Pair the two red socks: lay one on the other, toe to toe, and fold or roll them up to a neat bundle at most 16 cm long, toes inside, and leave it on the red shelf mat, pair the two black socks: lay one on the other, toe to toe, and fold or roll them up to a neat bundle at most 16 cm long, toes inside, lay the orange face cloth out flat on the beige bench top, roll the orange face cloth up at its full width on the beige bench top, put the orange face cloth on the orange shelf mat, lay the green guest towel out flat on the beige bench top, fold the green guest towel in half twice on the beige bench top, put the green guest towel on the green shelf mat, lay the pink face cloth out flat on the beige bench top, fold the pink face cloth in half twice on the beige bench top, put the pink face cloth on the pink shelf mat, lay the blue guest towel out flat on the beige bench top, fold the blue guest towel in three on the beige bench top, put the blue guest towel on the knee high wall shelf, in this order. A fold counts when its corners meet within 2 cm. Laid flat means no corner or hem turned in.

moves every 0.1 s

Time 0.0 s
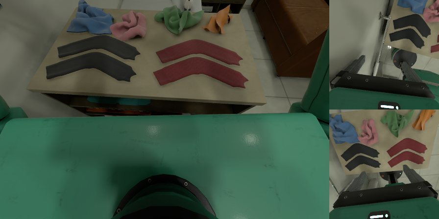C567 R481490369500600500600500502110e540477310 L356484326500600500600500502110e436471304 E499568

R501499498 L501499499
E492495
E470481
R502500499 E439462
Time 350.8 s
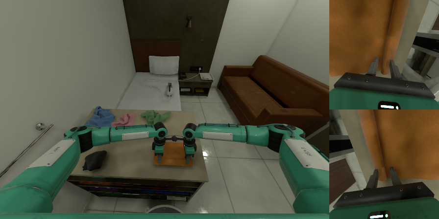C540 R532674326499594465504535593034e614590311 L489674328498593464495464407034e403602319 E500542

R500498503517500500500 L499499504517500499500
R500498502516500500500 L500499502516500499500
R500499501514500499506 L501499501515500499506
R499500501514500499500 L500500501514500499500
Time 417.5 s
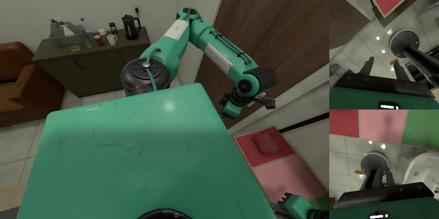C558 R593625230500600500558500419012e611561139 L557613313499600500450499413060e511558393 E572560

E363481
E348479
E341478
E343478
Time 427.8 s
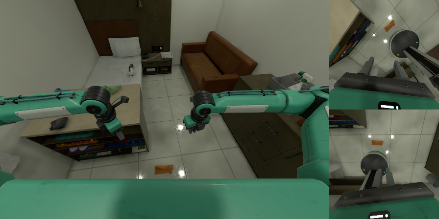C548 R533628323499600500595501530012e624564311 L443615314499600499567499426060e352560295 E500550

hold
hold
hold
hold
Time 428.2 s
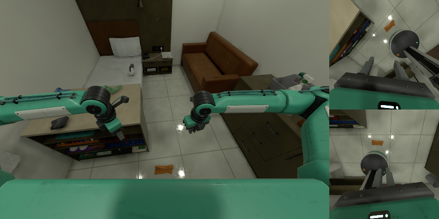C548 R533628323500600500595500530012e625564312 L443615314500600499567499426060e353560295 E500550

hold
hold
R500502499 L500502499
R500505498e500506500 L500505498e500506501
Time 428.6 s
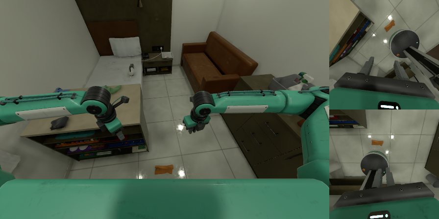C548 R533629323500600500595500530012e625564312 L443616314500600499567499426060e353560295 E500550

R500508498e500510500 L500508498e500510501
R500511499e500513500 L500511499e501513501
R501514500e500515500 L501514500e501516501
R501518499e500519500 L501518499e501519501
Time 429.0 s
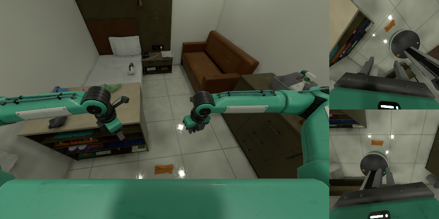C548 R533628323500600500595500530012e625564312 L443616314500600499567499426060e353560295 E500550

R500521499e500521500 L500520498e500521501
R500523499e499523500 L500523499e500523501
R500525499e499525500 L500526499e501524500
R500520499e500520500 L501520499e501520501
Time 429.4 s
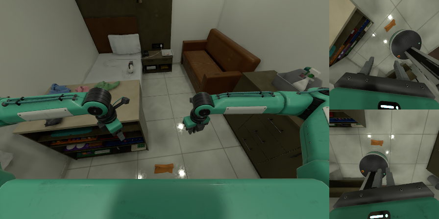C548 R533630323500600500595500530012e625565312 L443617314500600499567499426060e353561295 E500550

R500516499e500517500 L501516498e500517501
R501515499e500516500 L500515499e500517501
R501519499e500520500 L500519499e500520500
R500519499e500520500 L500519499e500520501
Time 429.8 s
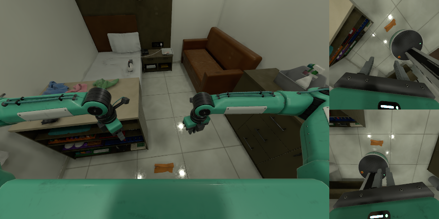C548 R533630323500600500595500530012e625564312 L443617314500600499567499426060e353560295 E500550

R500519499e499520501 L501519499e501520501
R500520499e500521500 L501520499e500522501
R500519499e500520500 L500519498e500520500
R500516499e500518500 L500516498e500517501
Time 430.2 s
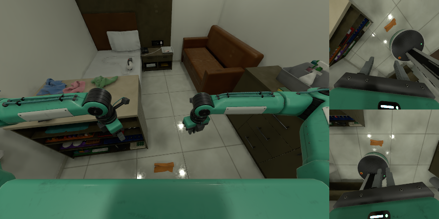C548 R533630323500600500595501530012e625564312 L443617314500600499567499426060e353560295 E500550

R500518499e500519500 L500518499e500519501
R501520499e500520500 L501520499e501521501
R501518499e500519500 L501518499e501519501
R500517499e500518500 L500517499e500518501
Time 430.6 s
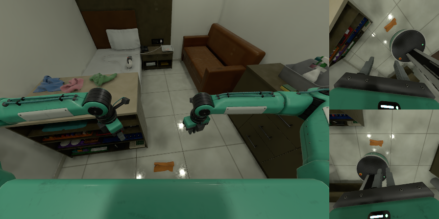C548 R533630323500600500595500530012e625564312 L443617314500600499567499426060e353560295 E500550

R500518499e499519501 L500518499e500519500
R500519498e500520500 L500519499e500520501
R500519499e500520500 L500518499e501521501
R500519499e500520500 L501518499e501520501
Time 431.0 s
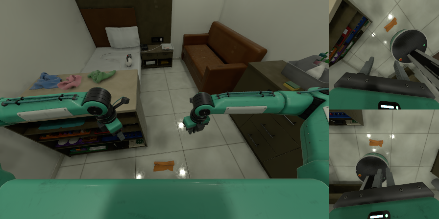C548 R533630323500600500595500530012e625564312 L443617314500600499567499426060e353560295 E500550

R500517499e500518500 L501517499e501518501
R501515499e500516500 L500516499e500516501
R501517499e500518500 L500517499e500518500
R500517499e500518500 L500517499e500518501
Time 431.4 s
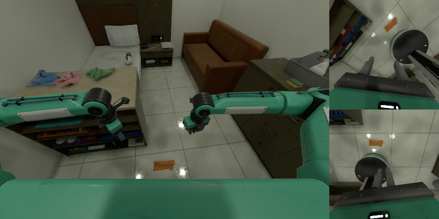C548 R533630323500600500595500530012e625564312 L443617314500600499567499426060e353560295 E500550

R500517499e499519501 L500517499e500519501
R500520499e500521500 L500520499e500521501
R500522499e500522500 L501521499e501522501
R500518499e500519500 L501518499e501520501
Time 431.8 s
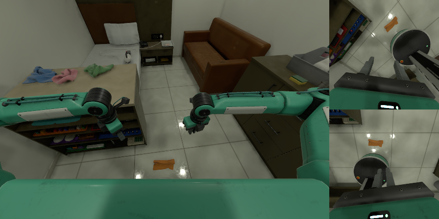C548 R533630323500600500595500530012e625565312 L443617314500600499567499426060e353561295 E500550

R500515499e500517500 L500515499e500517500
R500514499e500515500 L500514499e499515501
R501517499e500518500 L500517499e500518501
R501521499e500522500 L500521499e500522501
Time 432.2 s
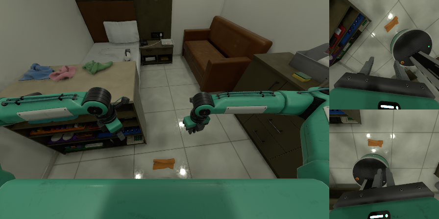C548 R533630323500600500595500530012e625564312 L443617315500600499567499426060e353561295 E500550

R500523499e500524500 L500523499e500523500
R500521499e499522500 L501521499e501521501
R500517500e500518500 L501517499e501518501
R500513500e500515501 L500513499e500516501
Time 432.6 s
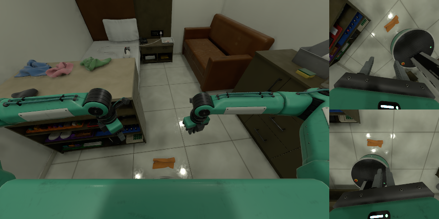C548 R533630323500600500595500530012e625565312 L443618314500600499567499426060e353562295 E500550

R500516499e500518501 L500516499e500518500
R500521499e500522500 L500521499e500522500
R500519499e500520500 L500519499e501520501
R500518499e500519500 L500518499e500520501
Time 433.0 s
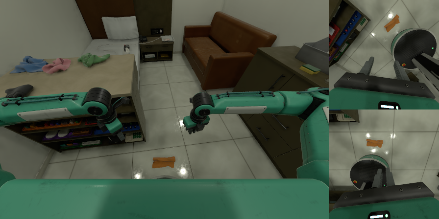C548 R533629323500600500595500530012e625564312 L443617315500600499567499426060e353560295 E500550

R501519499e500520500 L501519499e500521501
R501518499e500520500 L501518499e501520501
R500514499e500518500 L500514499e500518501
R500511499e500514501 L500511499e500514500
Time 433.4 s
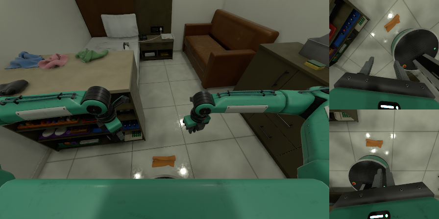C548 R533628323500600500595500530012e625563312 L443615314500600499567499426060e353559295 E500550

R500508499e500509500 L500507500e500509501
R500504499 L500504500
hold
hold
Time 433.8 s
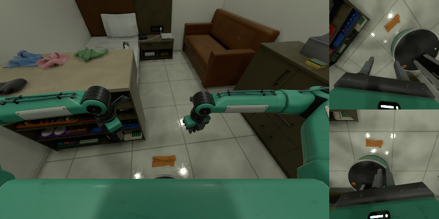C548 R533628323500600500595500530012e625564313 L443616315500600499567499426060e353560295 E500550

hold
hold
R500502499e500504500 L500502499e500503501
R500505499e500507500 L500505499e500507501
R501509500e500510500 L501508499e501510501
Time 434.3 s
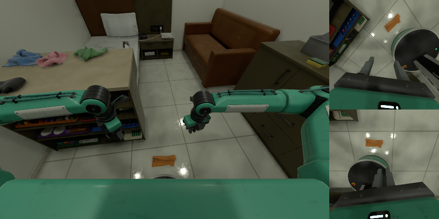C548 R533627323500600500595500530012e625563313 L443615315500600499567499426060e353559295 E500550

R501511500e500512500 L501511499e501512501
R500515499e500515500 L500514499e500515500
R500517499e499518500 L500517499e500518500
R500520499e499520500 L500520499e500520500
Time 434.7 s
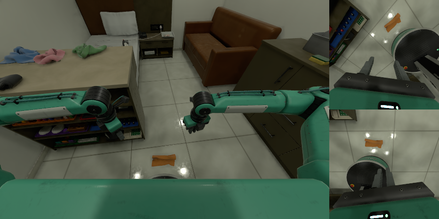C548 R533629323500600500595500530012e625563313 L443616315500600499567499426060e353559295 E500550

R500524499e499522500 L500524499e501522501
R500522500e500522500 L500522500e500522501
R500521500e500523500 L501521499e500522501
R500521499e500522500 L501521499e500522501
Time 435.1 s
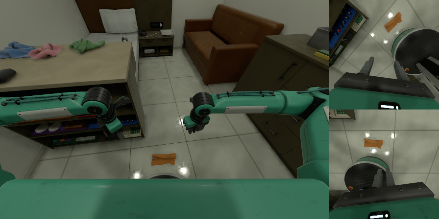C548 R533630323500600500595500530012e625563313 L443617315500600499567499426060e353560295 E500550

R500520499e500521500 L500521499e500522500
R500519500e500520500 L500520499e500521500
R501518500e500519500 L500518499e500519500
R501519499e500520500 L500518500e500520501
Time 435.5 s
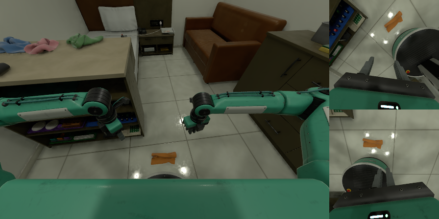C548 R533630323500600500595500530012e625564313 L443617315500600499567499426060e353560295 E500550

R500520499e500522500 L500520500e500522501
R500523499e499524500 L500523499e501523501
R500522499e500523500 L501521499e501522501
R500520499e500520500 L501519499e501521501
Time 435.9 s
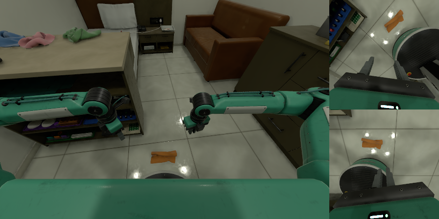C548 R533630323500600500595500530012e625564313 L443617315500600499567499426060e353560295 E500550

R500518500e500519500 L500518499e500520500
R500517500e500518500 L500517499e500518501
R500519500e500520500 L500519500e500520500
R500516499e500518500 L500517500e500518500
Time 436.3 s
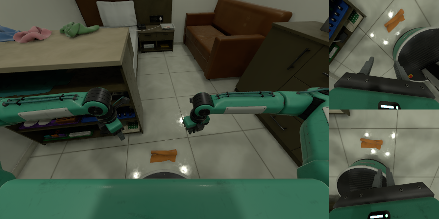C548 R533630323500600500595500530012e625564313 L443618315500600499567499426060e353561295 E500550

R500516499e500517500 L500517499e500517500
R500514499e500516500 L500514499e500516501
R500518500e500519500 L500517499e500519501
R500520500e500521500 L500519500e500521501
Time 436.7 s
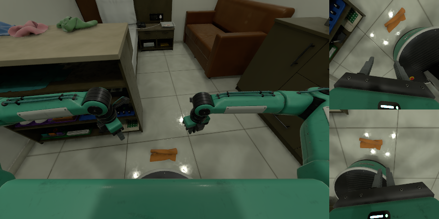C548 R533630324500600500595500530012e625563313 L443617315500600499567499426060e353560295 E500550

R500522499e500522500 L500522500e500522501
R500522499e500523500 L500522499e500523501
R501522499e500524500 L501523499e500524501
R501522500e500523500 L501522499e501524501
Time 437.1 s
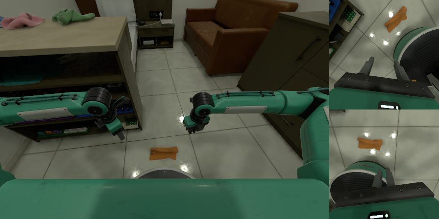C548 R533629323500600500595500530012e625563313 L443617315500600499567499426060e353560295 E500550

R500522500e500523500 L500522500e500523500
R500520500e500522500 L500520500e500521500
R500520499e500521500 L500520499e500521500
R500519499e500520500 L500519499e500520500
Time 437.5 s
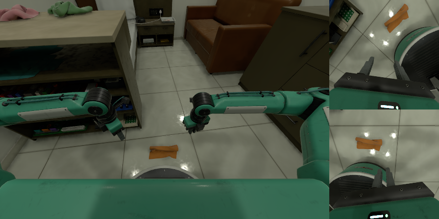C548 R533630323500600500595500530012e625564313 L443617315500600499567499426060e353560295 E500550

R500518499e500519500 L500517499e500519500
R500516500e500518500 L500516500e500518501
R500519500e500520500 L500519500e500520501
R500521500e500521500 L500521500e500522501
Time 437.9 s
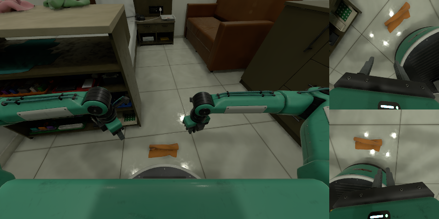C548 R533630323500600500595500530012e625563313 L443617315500600499567499426060e353560295 E500550

R500522499e500523500 L500522499e500523500
R500521499e500522500 L500521499e500522501
R500521500e500522500 L501521499e500522501
R500521500e500522500 L501521500e501522501
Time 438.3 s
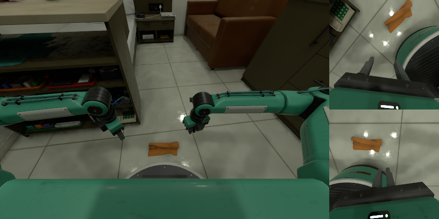C548 R533630324500600500595500530012e625563313 L443617315500600499567499426060e353560296 E500550

R500520500e500521500 L500519500e500520500
R500518500e500519500 L500518500e500519500
R500516499e500517500 L500516499e500518500
R500513499e500515500 L500513499e500516501
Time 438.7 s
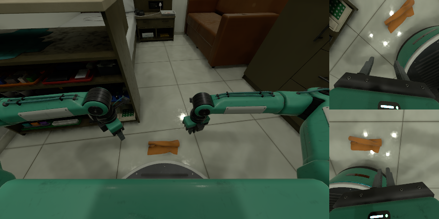C548 R533630323500600500595500530012e625565313 L443617315500600499567499426060e353561296 E500550

R500510500e500514500 L500510500e500514501
R500506500e500510500 L500506500e500509501
L500503500
hold
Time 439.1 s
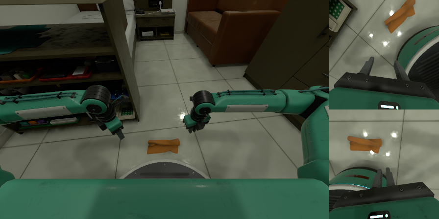C548 R533628324500600500595500530012e625564313 L443615315500600499567499426060e353560296 E500550

hold
hold
hold
R500502500500499500509 L501501500500501500500
R498510503500493500500 L507511504500504500500
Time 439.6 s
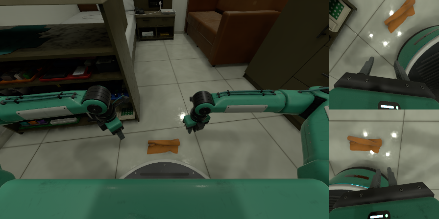C548 R533629324500600500595500532021e625564313 L443616315500600499566499425060e353560296 E500550

R495519507500486500510 L513521509500507500504
R494523509500483500500 L516526511500509500500
R493522509501483500509 L516526511501510500500
R493522508501483500500 L517527511501510500500
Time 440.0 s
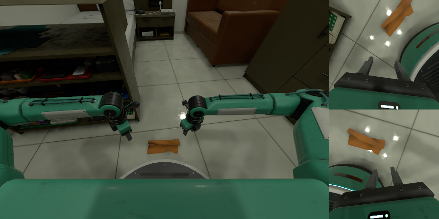C548 R530639327500600500584500554039e621568315 L450628320499600499555500417064e359566303 E500550

R493522508500482500508 L517526512501509499500
R493522509500483500500 L516526512501509499500
R493522509500483500509 L516526511501510500500
R493522509501483500500e489506507 L517526511501510500500
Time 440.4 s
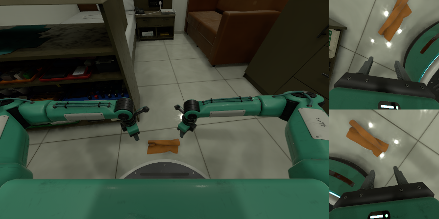C548 R527648331500600499567500574056e617572318 L457639325499600500543500410064e366573309 E500550

R493523509501483500509 L517526512500509500500e518511514
R493523509500483500500 L515527512500509499500
R493523508500483500500 L514529511501510499500
R493526506501485500500 L513531510501509500500
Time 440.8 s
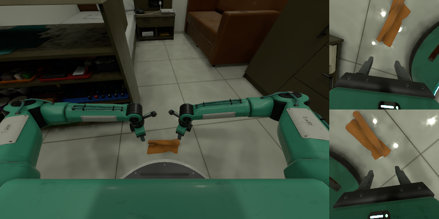C548 R524659335501600500546500589065e612575321 L464652330500600500529500404064e373578314 E500550

R493527505501487501500 L512532510501508500500
R493528505500487501500 L511534509500508500500
R493528505500488500500 L511535508500509500500
R493529504501488500500 L510535509501509500500e516515506
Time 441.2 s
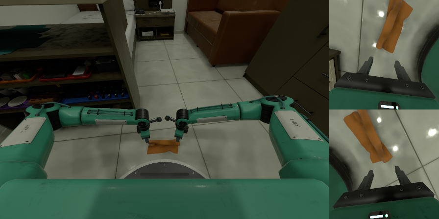C548 R521672337500600500528500596065e606581322 L469667334500600499517500401064e381586316 E500550

R493529504501488500500e485512504 L509536508501508500500e516515505
R493529504500488500500 L510535509501508499500e517516504
R492528505500487500500 L510535509500508499500e518516503
R493529505500487500500 L510536509500508500500
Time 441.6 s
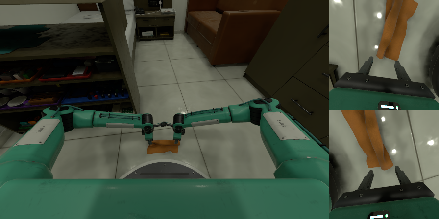C548 R518685339500600500509500600065e600587323 L473683338500600500505500400064e388592318 E500550

R493526505501489500500 L509533509501507500500
R496516502501493500500 L505520505501505500500
L502505502
R500499500 L501499500
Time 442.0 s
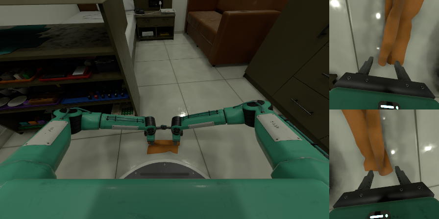C548 R516691340500600500500500600065e595590324 L475691340500600500499500400064e393597319 E500550

hold
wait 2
L499499501
R499499501
hold
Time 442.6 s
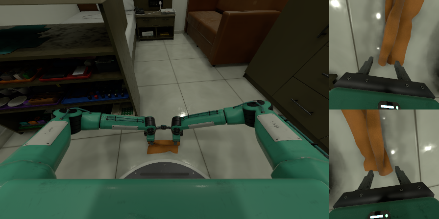C548 R516691340500600500501500600065e595590324 L475691340500600500499500400064e393597319 E500550

hold
hold
R500514498500500500505 L502514501500500500486
R499527496 L504527502
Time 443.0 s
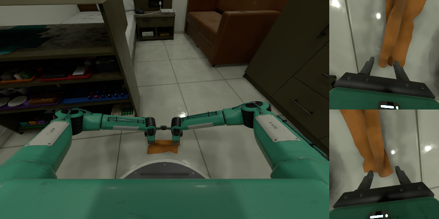C548 R516695340501600500501500600070e595592324 L476695340500600500499500400050e394598319 E500550

R499527497 L503527500
R500518499500500500497 L500518500
R501515500 L500515500
R500514499 L499514500
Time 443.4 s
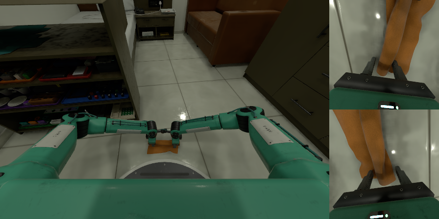C548 R516703339501600500501500600067e592598322 L476703340500600500499500400050e398603317 E500550

R500508500 L499508501
R500502500
L500500500
R500500500500500500489 L500500500500500500492
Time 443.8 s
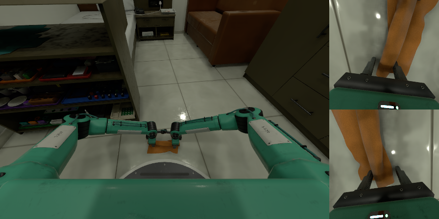C548 R516705340500600500501500600067e591599321 L476705341500600500499500400049e398604317 E500550

hold
R500499500
R500499500501500500497e499498502
Le501498502
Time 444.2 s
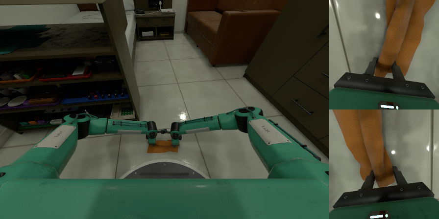C548 R516705339501600500501500600053e591598322 L476704341500600500499500400042e398604317 E500550

hold
hold
hold
R500499501500500501490 L500500501501500500491
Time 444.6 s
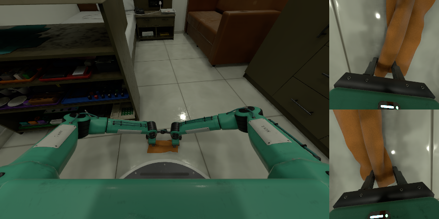C548 R516705339500600500501500600044e591598322 L476705341500600500499500400042e399604318 E500550

hold
hold
L500500500500500500500
R500500500500500500490 L500499500500500500490
